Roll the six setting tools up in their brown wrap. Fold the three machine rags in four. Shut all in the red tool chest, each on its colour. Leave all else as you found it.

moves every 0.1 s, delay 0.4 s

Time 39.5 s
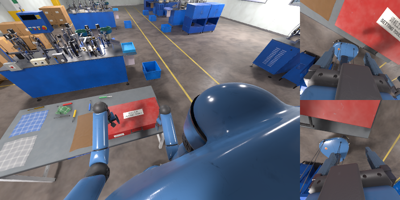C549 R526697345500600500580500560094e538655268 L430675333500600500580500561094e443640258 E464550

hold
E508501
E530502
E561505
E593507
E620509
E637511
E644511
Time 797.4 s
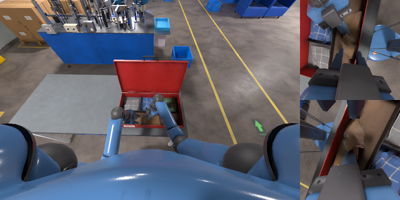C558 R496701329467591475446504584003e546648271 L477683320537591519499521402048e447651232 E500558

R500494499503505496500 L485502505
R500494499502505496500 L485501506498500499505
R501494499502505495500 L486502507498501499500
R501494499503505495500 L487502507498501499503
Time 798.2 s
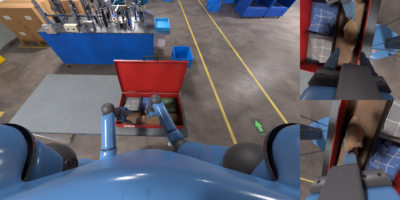C558 R497696329477597487460503592003e546649266 L464684325542590514499516401067e449652239 E500558

R500495499504506497500 L488503505
R500495498504506497500 L488503505499500500500
R501494497504505497500 L489503505
R500493497504505498500 L490503506499500501504
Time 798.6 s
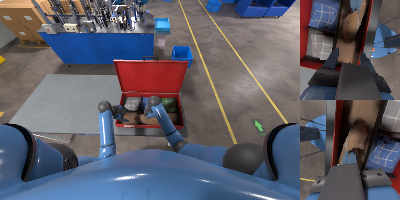C558 R497694329482598494467499594003e546650264 L458685327542590511499513401071e448652244 E500558

R501494497503505498500 L490504505498499501500
R501495498503505497500 L491504504
R500496499 L494503503
R500496499502502499500 L496502502
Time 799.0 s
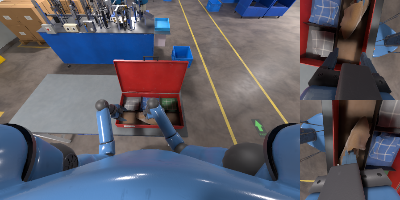C558 R497692328486599502475495597003e547650261 L453686329542590510499512401075e447652247 E500558

R501497500501502499500 L498500501499500500500
hold
L500500499
L500500499
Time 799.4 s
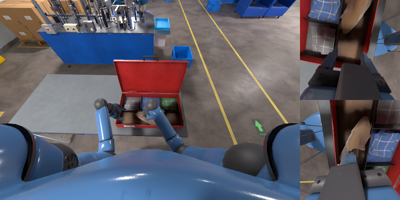C558 R497691327489599506480492598003e547651259 L450688331542590509500510400075e446652251 E500558

hold
hold
hold
hold
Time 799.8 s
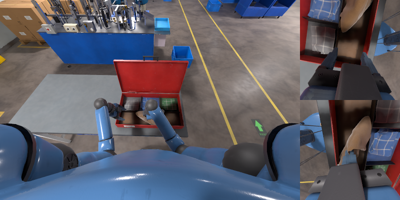C558 R498691327489599507482492598003e547651259 L449688331542590508500509400075e446652251 E500558

hold
hold
R500498499
hold
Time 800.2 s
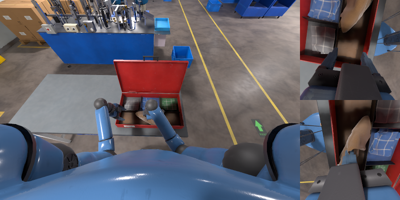C558 R498691327489599507482492598003e547651259 L449688331542590508500509400075e446652251 E500558

hold
hold
hold
hold
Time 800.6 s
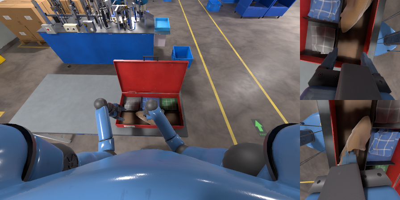C558 R498691327489599507482492598003e547651259 L449688331542590508500509400075e446652251 E500558

hold
hold
hold
hold
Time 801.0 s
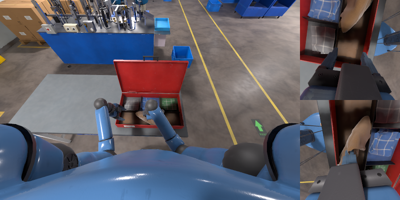C558 R498691327489599507482492598003e547651259 L449688331542590508500509400075e446652251 E500558

hold
hold
hold
hold
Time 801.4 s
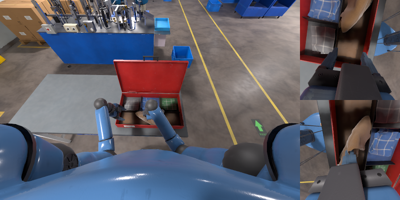C558 R498691327489599507482492598003e547651259 L449688331542590508500509400075e446652251 E500558

hold
R499498499501498499500
R499498499500497499500
R499498499500496499500
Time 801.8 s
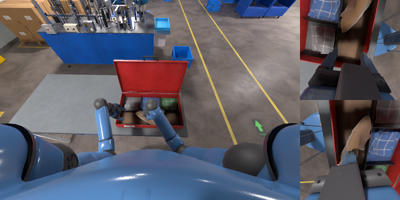C558 R498691327489599507482492598003e547651259 L449688331542590508500509400075e446652251 E500558

R499498499500495499500
R500499499500494498500
R500499499500494498500
R500498498500494498500
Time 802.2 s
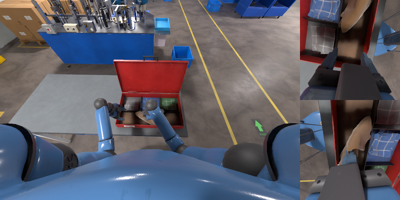C558 R497691327490599506478492597003e547651259 L449688332542590508500509400075e446652251 E500558

R500498498500494498500
R500498499500494499500
R500499499500494499500
R501499499500493499500
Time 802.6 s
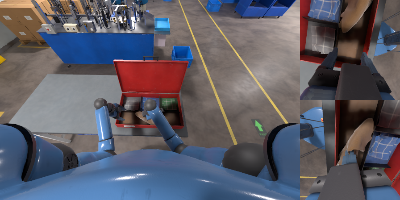C558 R497691327492600505469492595003e546650259 L449688331542590508500509400075e446652251 E500558

R501499499499493499500
R501499499499494500500
R500499499499494500500
R500500499500494500500
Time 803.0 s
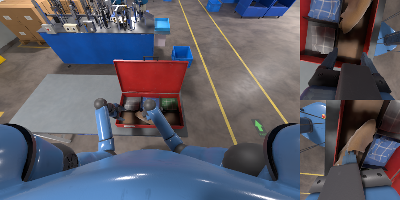C558 R497691326493600504460493591003e546650260 L449688331542590508500509400075e446652251 E500558

R499500499500494500500
R499500499499495500500
R500501500499497499500
R500502501
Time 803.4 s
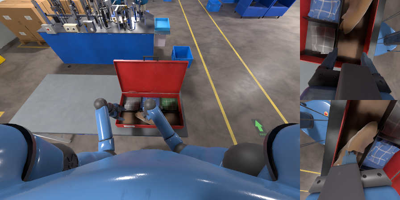C558 R497691326493600502451495587003e545650260 L449688331542590508500509400075e446652251 E500558

R500503501501499500500
R501504501
R501504501
R501503501
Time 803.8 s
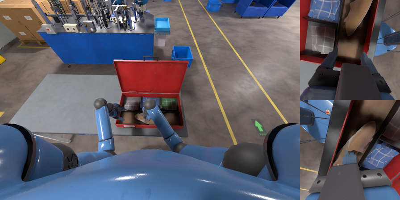C558 R497692326493600500446496584003e545650261 L449688332542590508500509400075e446652251 E500558

R500502501
hold
R500500500
hold
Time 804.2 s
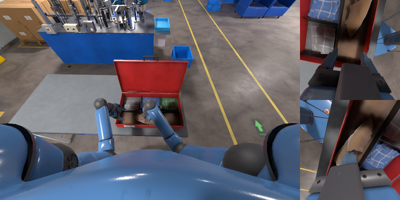C558 R497695327493600501446495584003e545650261 L449688332542590508500509400075e446652251 E500558

hold
hold
hold
hold
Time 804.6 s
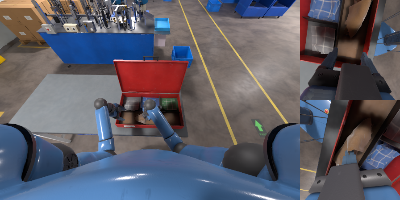C558 R497695327493600501446495584003e545650261 L449688331542590508500509400075e446652251 E500558

hold
R500501501501501500500
R499502502503502500500
R499503502505502500500
R500505503506503501500
R501505504506503501500
R501504504506503500500
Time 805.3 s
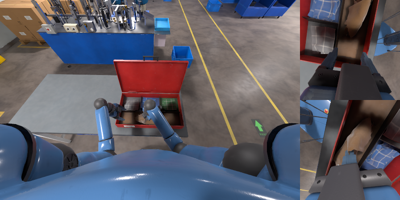C558 R497696327493600502446495584003e545650261 L449688332542590508500509400075e446652251 E500558

R500504503506503500500
R500504503506503501500
R500504504505503501500
R500505504505503501500
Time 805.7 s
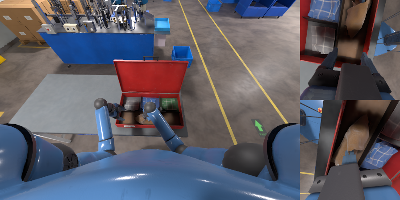C558 R497698329492599510450488586003e547651258 L449688332542590508500509400075e446652251 E500558

R500505504505504501500
R500504504505504501500
R500504504505505501500
R500504504505505502500
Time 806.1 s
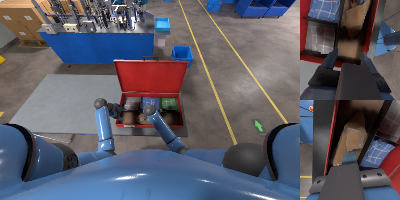C558 R497700330492598519454480587003e548651256 L449688332542590508500509400075e446652251 E500558

R500504503504504502500
R501504503504504501500
R501504503504504501500
R500503503503503501500
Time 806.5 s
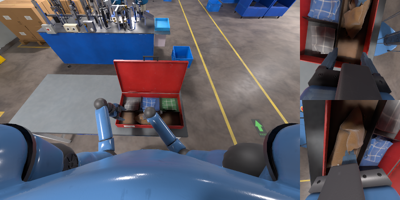C558 R497702332493596526460473588003e550652254 L449688332542590508500509400075e446652251 E500558

hold
hold
R500500501501500500500
R500499500500500500500
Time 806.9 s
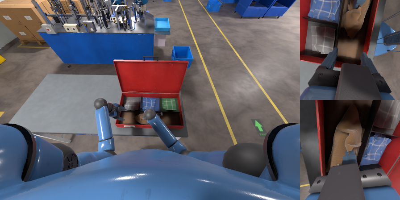C558 R497704334492594532467467588003e551652252 L449688332542590508500509400075e446652252 E500558

R500498498498499500500
R499497498496498500500
R499496497494498499500
R499495495492497499500
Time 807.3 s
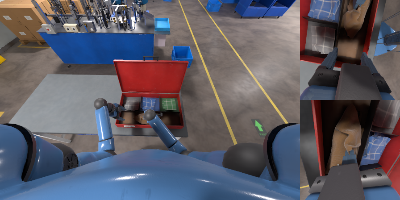C558 R497704334492594534468465588003e551652252 L449688332542590508500509400075e446652251 E500558

R500496495491497499500
R500496495491497499500
R500497494491496499500
R500497494491496499500
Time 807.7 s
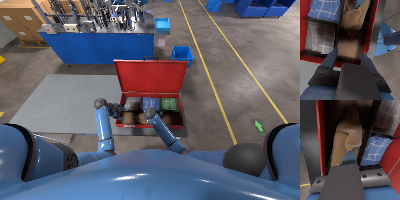C558 R497703333492596528466471589003e550652253 L449688332542590508500509400075e446652252 E500558

R500499494491497499500
R500500494491498500500
R501500495491498500500
R501500494491498500500
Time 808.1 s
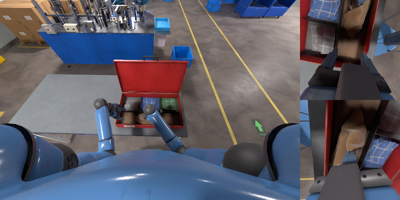C558 R497702331492599515460484590003e547651258 L449688332542590508500509400075e446652251 E500558

R500500494490498500500
R501501494490498500500
R501501495491498500500
R501501495492498500500
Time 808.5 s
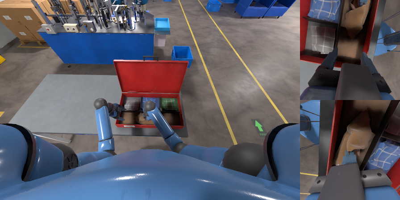C558 R497702328493600501456496590003e545650262 L449688332542590508500509400075e446652251 E500558

R501501496494498500500
R500501497496499500500
hold
hold
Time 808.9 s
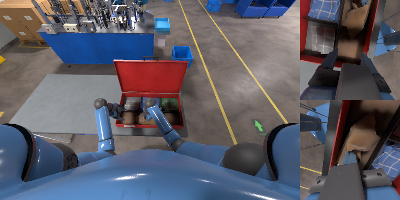C558 R497702326493599486454509588003e543649266 L449688332542590508500509400075e446652251 E500558

hold
hold
hold
R500500499
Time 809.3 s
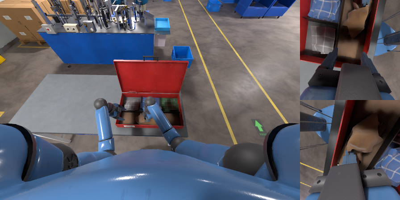C558 R497702325493598480452514587003e542648268 L449688332542590508500509400075e446652251 E500558

hold
hold
hold
R500500500500500500514
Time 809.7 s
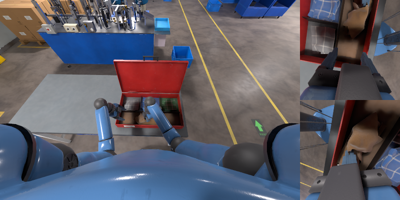C558 R497702325493598480452514587003e542648268 L449688332542590508500509400075e446652251 E500558

hold
hold
hold
hold
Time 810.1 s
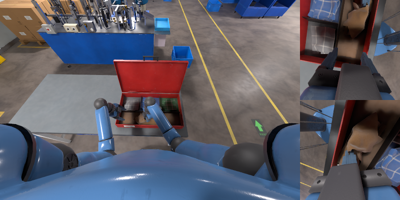C558 R497703325493598480452514587003e542648268 L449688332542590508500509400075e446652251 E500558

hold
R500500500
hold
hold
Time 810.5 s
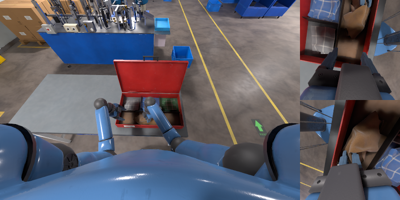C558 R497703325493598480452514587017e542648268 L449688332542590508500509400075e446652251 E500558

R501493500501500500505 L504501503500500502495
R502485501503501499500 L509502505501500504500
R503483503504503499500 L512503507501500506493
R505484504504505500503 L514503508500500506500
R507488506503508502500 L515503508500500505493
R508493507502511504500 L514504507500500505500
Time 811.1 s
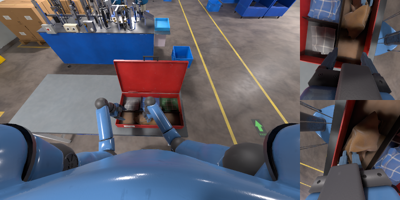C558 R497700325493598482453513587017e543648268 L451688332540591508500509400075e446652252 E500558

R511495508502512504500 L514504507501499504493
R514495509502512504505 L515503507501499504500
R516496510502513504500 L515503505500500504493
R517497510502513504500 L514503505501500504500
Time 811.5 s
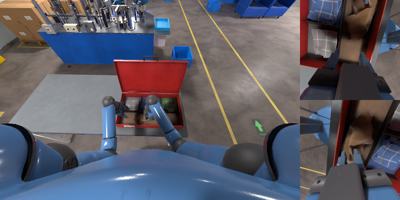C558 R500694327490599488462507592025e544649266 L457690336532594509499509400062e447652253 E500558

R518498509502511504500 L512503504501500503493
R518498509502509503503 L510503503500500503500
R515499507502508502500 L507502502500499503493
R511500505501506502500 L505501501
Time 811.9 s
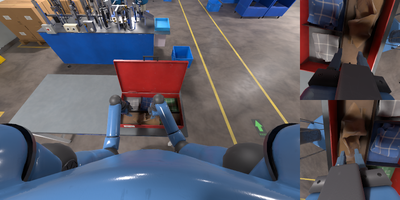C558 R506693331482598493480503598030e548650264 L463692339526596509499510400048e448652255 E500558

L503500500
R501500501
hold
hold
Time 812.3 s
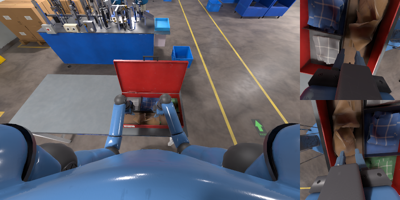C558 R513692335477597499494500600033e551651261 L467693340521597510499510401034e449651256 E500558

R498503501499500499503 L500500500500500500503
R495507503497500498496
R492510506496500497500
R491512507495500496493
R490513506495500496504 L499500500500500500496
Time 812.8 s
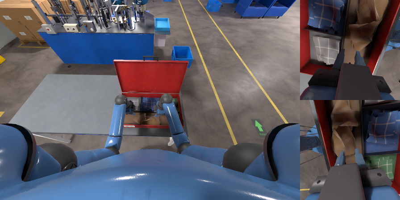C558 R514692335476597499495500600033e551651261 L468693340521597510499510401034e449651256 E500558

R490513506495500497500
R492512506495500497500
R494510505496500497497 L501499499500500500506
R495508504497500498500
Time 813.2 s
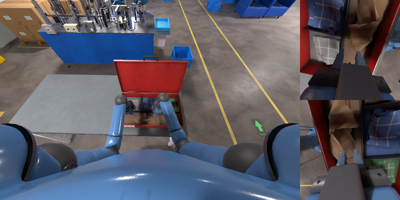C558 R511697338481598493495506600026e548649267 L468693340521597510499510401037e449651256 E500558

R496505503498500499500 L500500500
R498502501499500499507
R499500500
hold
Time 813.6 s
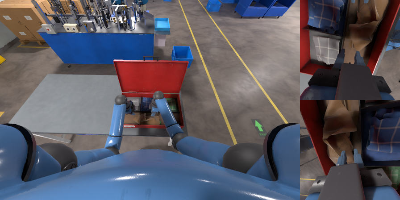C558 R507702340486598486495514599026e545647274 L468693340521597510499510401033e449651256 E500558

hold
hold
hold
hold
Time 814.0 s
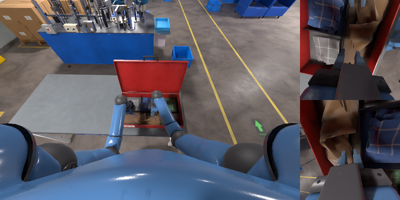C558 R506704341487598484496516599023e543646276 L468693340521597510499510401033e449651256 E500558

R499502501
R497505502500499499503
R496507502501499499500
R497508502502500499500
R498508501502500498500
R498508501502500498495
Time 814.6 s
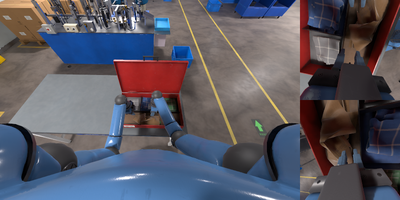C558 R506704341487598484496516599023e543646277 L467693340521597510499510401033e449651256 E500558

R499508500503500498500
R500508499504499498500
R501506499503499498506
R501504499502500499500
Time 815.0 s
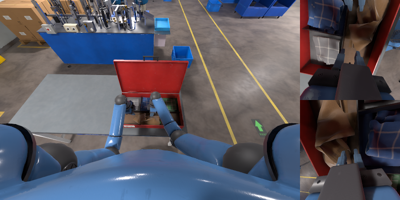C558 R505708342489598486495514599026e542645277 L468693340521597510499510401033e449651256 E500558

hold
hold
hold
hold
